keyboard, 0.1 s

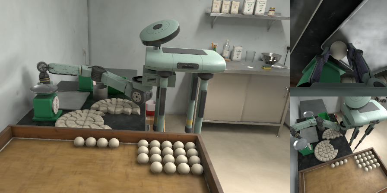R -611 686 1543, 12 99 -12, 71 0 70, 49. Base. Camera 717, 2 36 93, 100 -6 0

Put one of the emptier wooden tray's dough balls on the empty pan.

> z11
